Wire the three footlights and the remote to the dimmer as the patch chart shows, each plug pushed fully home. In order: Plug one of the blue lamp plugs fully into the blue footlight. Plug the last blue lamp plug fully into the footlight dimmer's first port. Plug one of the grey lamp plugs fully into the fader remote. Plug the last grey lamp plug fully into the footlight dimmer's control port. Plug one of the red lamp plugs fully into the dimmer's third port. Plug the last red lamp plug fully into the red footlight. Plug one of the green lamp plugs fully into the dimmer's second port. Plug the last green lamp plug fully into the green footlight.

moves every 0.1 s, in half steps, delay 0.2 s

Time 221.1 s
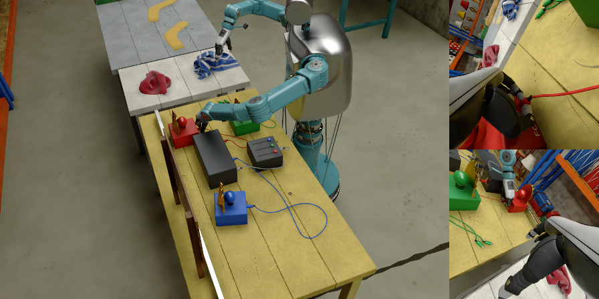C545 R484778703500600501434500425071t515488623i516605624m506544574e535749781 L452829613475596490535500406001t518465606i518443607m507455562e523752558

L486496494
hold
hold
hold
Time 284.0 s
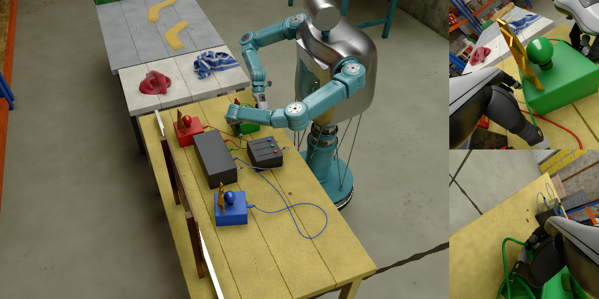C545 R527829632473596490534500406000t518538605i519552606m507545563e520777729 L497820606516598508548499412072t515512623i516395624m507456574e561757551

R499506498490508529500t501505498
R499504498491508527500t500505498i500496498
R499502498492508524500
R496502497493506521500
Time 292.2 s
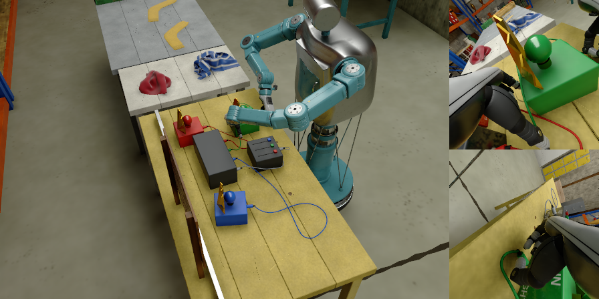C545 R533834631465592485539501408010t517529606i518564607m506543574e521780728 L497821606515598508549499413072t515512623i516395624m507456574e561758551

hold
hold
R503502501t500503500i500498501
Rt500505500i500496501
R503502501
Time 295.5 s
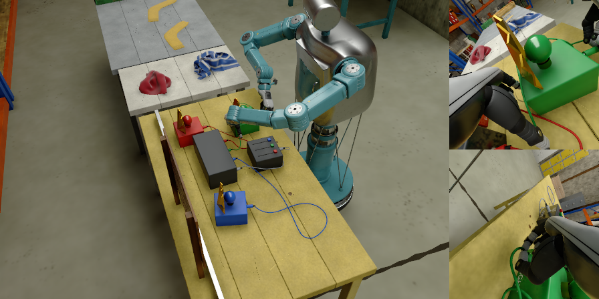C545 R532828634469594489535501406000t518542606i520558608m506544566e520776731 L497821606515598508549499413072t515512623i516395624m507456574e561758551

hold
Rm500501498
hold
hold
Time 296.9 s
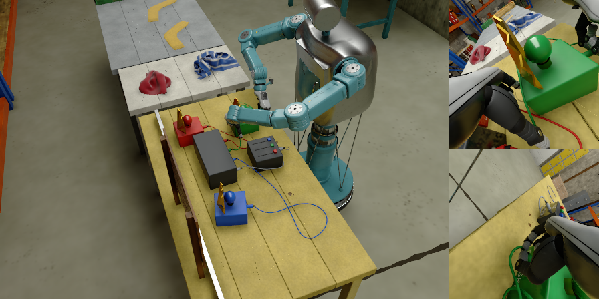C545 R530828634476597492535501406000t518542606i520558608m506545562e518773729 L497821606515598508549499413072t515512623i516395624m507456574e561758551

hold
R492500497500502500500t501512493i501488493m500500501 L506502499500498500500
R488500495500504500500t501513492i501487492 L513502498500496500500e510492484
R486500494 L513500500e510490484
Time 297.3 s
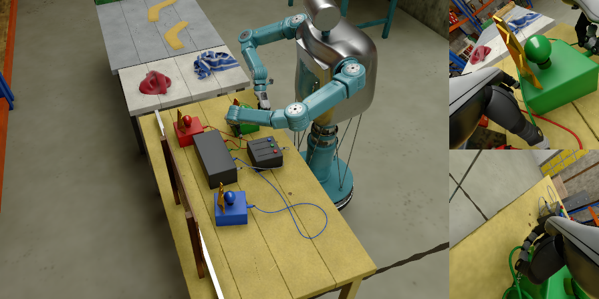C545 R530828634476597492535501406000t518542606i520558608m506545562e518773729 L497821606515598508549499413072t515512623i516395624m507456574e561758551

R483500497 L515500504e507494488
R481500498 L515500504e506498490
R480498496t500513492m500500499 L516502506e507498492
R482498495 L517502507i505502502
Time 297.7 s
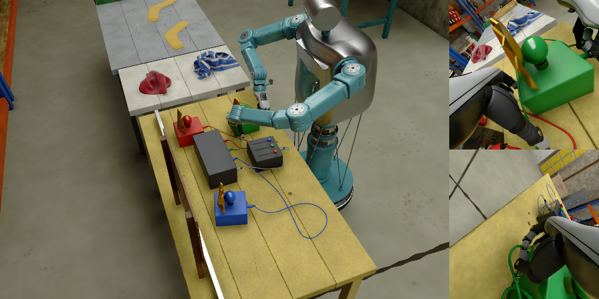C545 R529828633476597492534501406000t520543606i522557608m506545563e518773729 L499821606515599508551499414072t515512623i513393623m507456574e563757548

R480498496 L520502510i506503502
R476498496 L521502512i507504503
R474498497 L524500513i508505503
Li509507504
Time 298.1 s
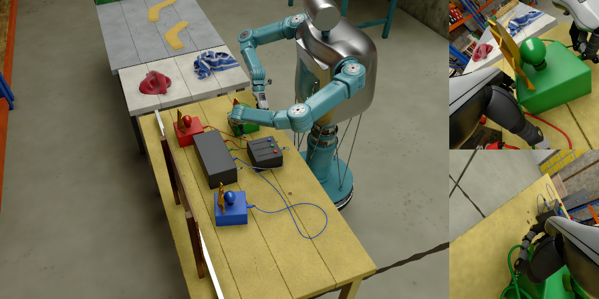C545 R528828633477597492534500406000t520543605i522557607m506545562e517772729 L500821606515599508553499415074t515512623i510391622m507456574e564756547

R476498496 L521502516i510507504
hold
Li511506503
L519504515i512507504
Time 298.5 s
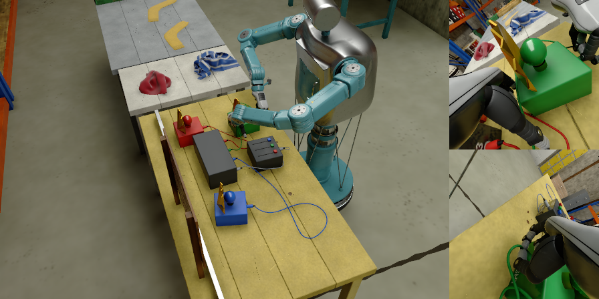C545 R528828633477597492535500406000t521543605i522558607m506545562e517772729 L501821605515599509555499417073t515512623i510393622m507456574e564756546

R483500497 L512504512
R488500499500500504500 L507502510503512501500i513506503
R495502498 L501502506501510502500i514506503
R500502500500500500500 L496502502500508500500i513505503
R505502502500498500500 L492502502500506500500i511503502
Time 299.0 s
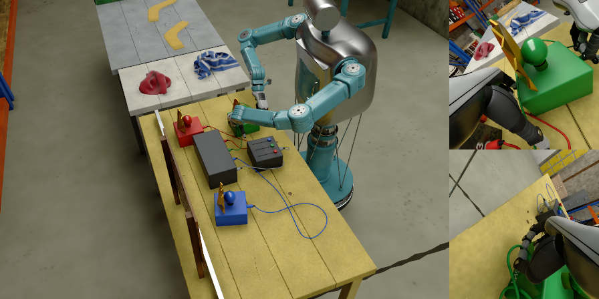C545 R528828633476597492535500406000t521543605i522557607m506545562e517772729 L500821605515598509555499416072t515512623i512395623m507456574e564756546

R508502503 L491500500i508502501
R509502500 L496500500i504501500
Li501499500
Li499497499
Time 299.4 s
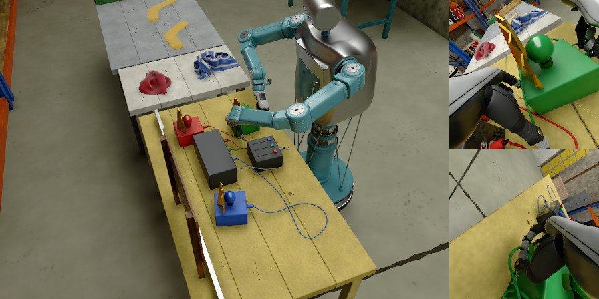C545 R528828634475596491536501407000t519543606i522557607m506545562e518772729 L498821605515598509554500416070t515512623i523398626m507456574e563757548

R504500500 Li499495498
L502500499i498495498
L492498497i498494498
L484490494i497494498
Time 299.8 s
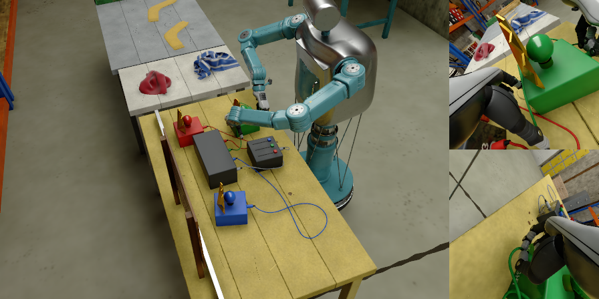C545 R528828633475597492536501407000t518543606i522557607m506545562e518772729 L497821604515598509553500415070t515512623i522399626m507456574e563757549

L484474494i495495498
L492456497i495499499
L498444501e499464489
L500434500e499458489
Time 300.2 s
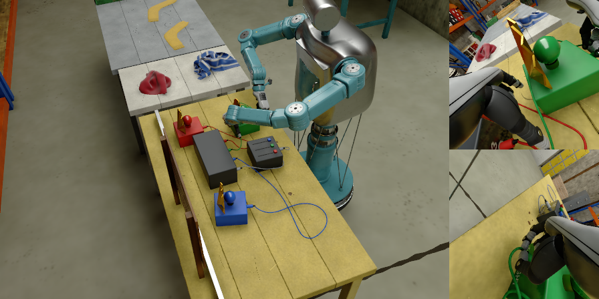C545 R528828634476597492536501407000t518543606i522557607m506545562e518772729 L495817604515598509553500415072t515512623i518393624m507456574e561757550

L499420498e500454491
L496404497e501448493
L498394501
R502500499 L501392502
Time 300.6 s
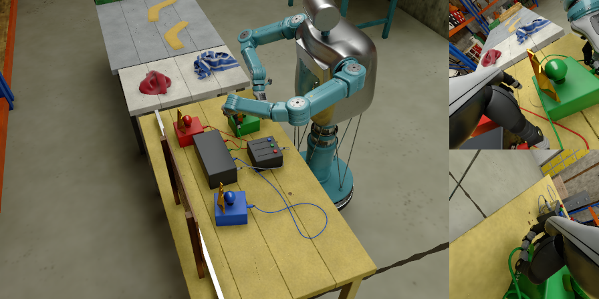C545 R528828634476597492536501407000t518543606i522557607m506545562e518772729 L494802603515599509553500415072t515512623i516394624m507456574e561748548

R493500495 L509392496
R482498491 L521396488497502499500e514442489
R471498485 L546426471493506499500e533450468
R463500483 L570462452489510501500e552468448
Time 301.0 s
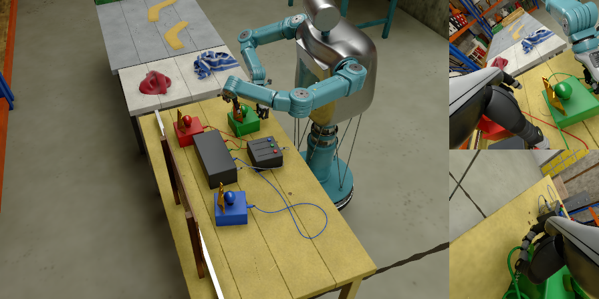C545 R528828633476597492536501407000t519543606i522557607m506545562e517772729 L496778603515599509553500415072t515512623i516394624m507456574e562737547

R463500484 L587486442487512502500e567484436
R466500485 L595496440487512502500e572488438
R467502487 L594502438487514500500
R469502486 L592502437487514500500
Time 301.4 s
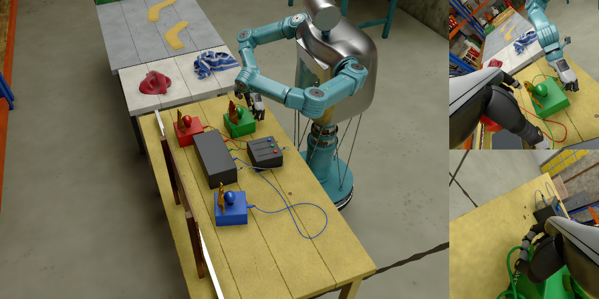C545 R522828630476597491536501407000t519543606i522557607m506545562e516771727 L512770592513599499547493412072t515512623i516394624m507456574e572729537

R478500491 L592504437487514500500
L592502437487514502500
R493500499 L594500436487514502500
L592504437487514502500e592504469
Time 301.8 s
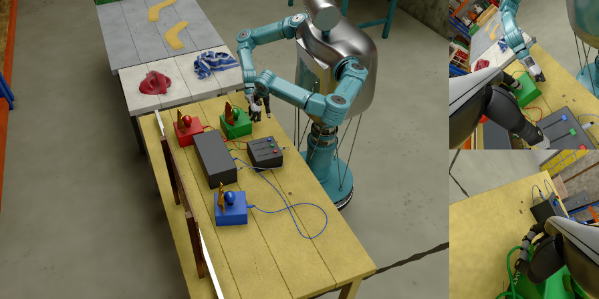C545 R518828628476597491536501407000t519543606i522557607m506545562e515770724 L529770580512599490539486409072t515512623i516394624m507456574e589729525

L580526445487512502500
L566556457489510501500
L538586473
L512604488497504499500
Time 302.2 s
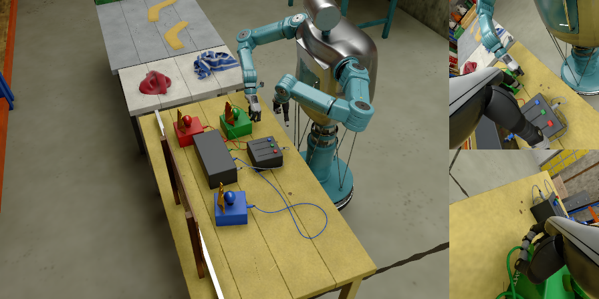C545 R518828628476597491536501407000t519543606i522557607m506545562e515770724 L550774566507597479530478407072t515512623i516394624m507456574e609731518

L499612498
L498610501500500500500
L500602500e494524501
L500590500
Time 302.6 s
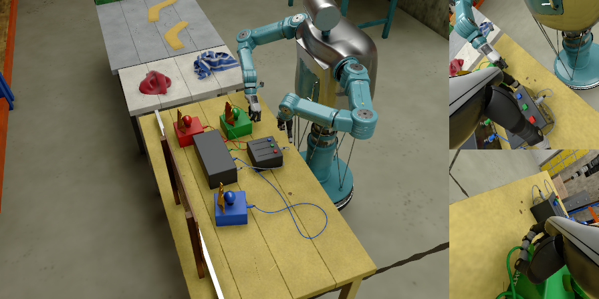C545 R518828628476597491536501407000t519543606i522557607m506545562e515770724 L553796564507597477528476407072t515512623i515394624m507456574e614739517

L500572500
L500554500
L500530500
hold
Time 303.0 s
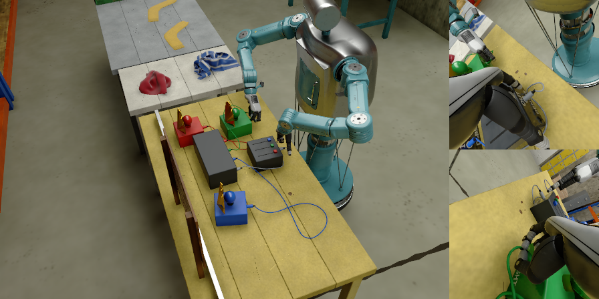C545 R518828628476597491536501407000t519543606i522557607m506545562e515770724 L554814564507597477528476407072t515512623i516394624m507456574e613744517

hold
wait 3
L497500499
hold
hold
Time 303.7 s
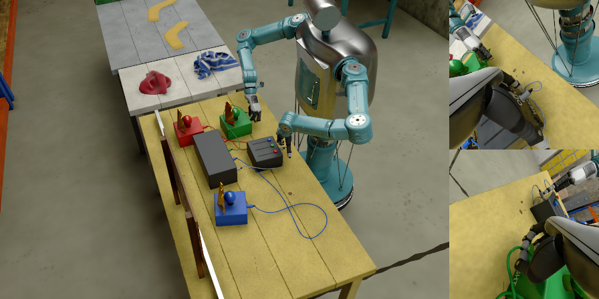C545 R518828628476597491536501407000t519543606i522557607m506545562e515770724 L554816564506597477528476407072t515512623i515394624m507456574e612745517

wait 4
R496500500 L489502496
Rt500507494i499490494m500500503 L481502494
Rt499496499i497501498m500499506 L477502494
R496498500t499487500i496508500m500499510 L474502493
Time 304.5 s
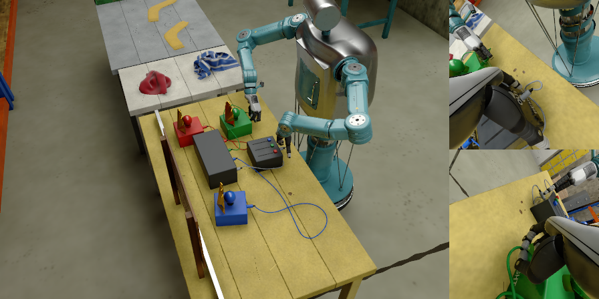C545 R518828628476597491536501407000t519543606i522557607m506545562e515770725 L553816563506597477528476407072t515512623i516394624m507456574e612745517

R496480500t499485502i496510501m500499509 L470500493
R496460502t499487502i497510502 L465498493i497500500
R494438505502500495500t500494501i498507501m500500503 L467500492
R495424512503500492500i500501500 L474500493
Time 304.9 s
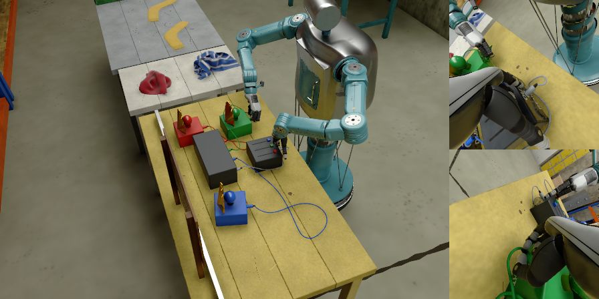C545 R518827629476597492536501407002t518536605i519561606m506544570e515769725 L549817562507597477527476407072t515512623i519394624m507456574e608746518

R494414519505500488500 L494500496i496502500
R490408525506500486500 L512498501i495503500
R487406529506500484500e491444518 L514480502i495503500
R487406529507500483500i500499500e494446514 L508460498i497501500e513480496
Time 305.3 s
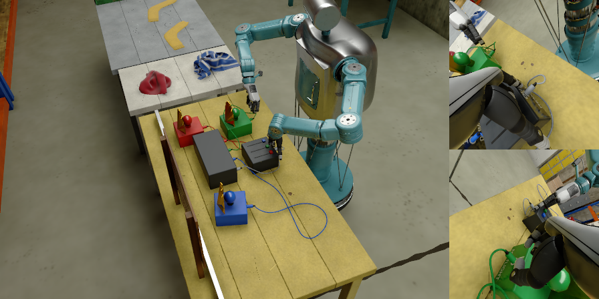C545 R517811631480598493536501407014t518527607i517568608m506543574e513761727 L544817561507597477527476407073t515512623i518393624m507456574e605746518

R488406526507500483500e495454509 L505440493505500502500i500499500e520474495
R489410523506500484500e497458504 L507428483510500502500i502499500e532476493
R492430520505500488500 L511420472515500504500i502499500
R494450514505500491500 L511414463520500504500
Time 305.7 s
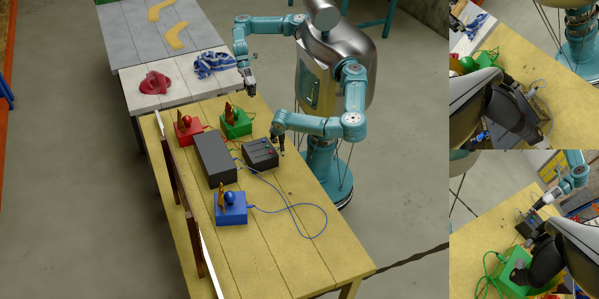C545 R515790637492600497536501407014t518527607i517567608m506543574e511750730 L546809561506597478528477407072t515512623i513395624m507456574e609743517

R496474506 L513414463521500506500
L512416465520500504500
R500500500 L510432471515500504500
L508452480510500502500
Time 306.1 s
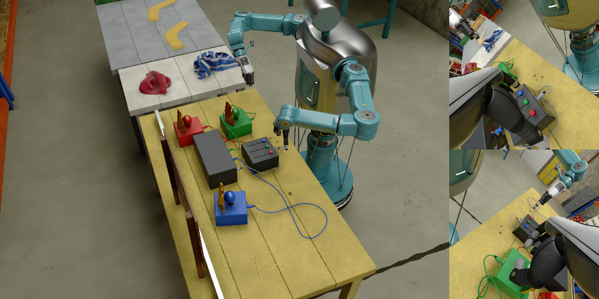C545 R514779640499600500536501407014t518527607i517567608m506543574e511745731 L548790555502600491528491405072t515512623i515394623m507456574e618740516

L506474490504500500500
hold
hold
hold
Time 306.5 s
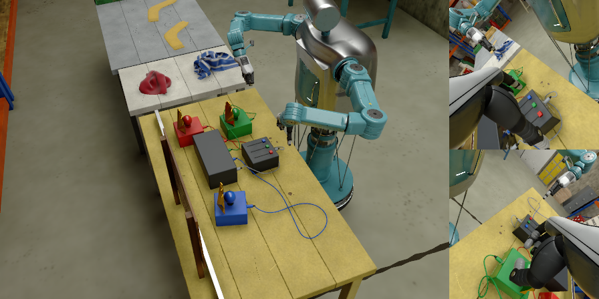C545 R514779640499600500536501407013t518527607i517567608m506543574e511745731 L550779550500600499529500404072t515512623i515394623m507456574e622738516

hold
hold
L500502500
hold
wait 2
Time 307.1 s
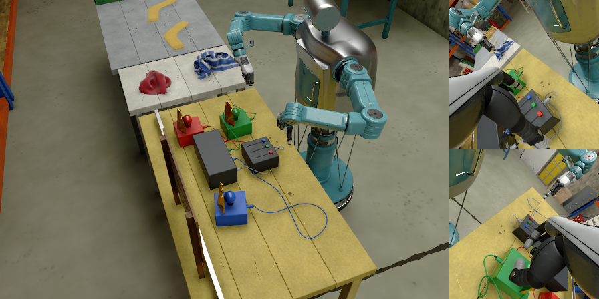C545 R514779640499600500536501407013t518527607i517567608m506543574e511745731 L550779550500600499529499404072t515512623i515394623m507456574e622738516

hold
hold
hold
hold
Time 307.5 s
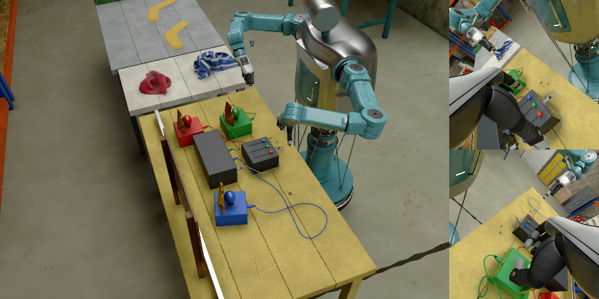C545 R514779640499600500536501407013t518527607i517567608m506543574e511745731 L550779550500600499529499404072t515512623i515394623m507456574e622738516

hold
hold
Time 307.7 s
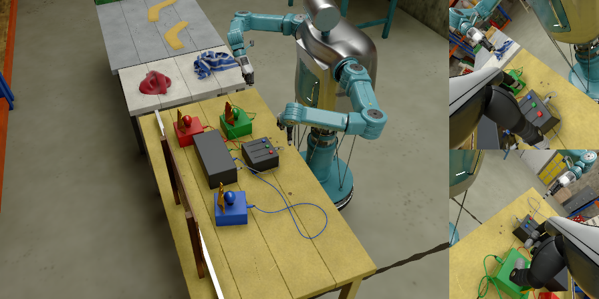C545 R514779640499600500536501407013t518527607i517567608m506543574e511745731 L550779550500600499529499404072t515512623i515394623m507456574e622738516

hold
hold
hold
hold
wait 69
done
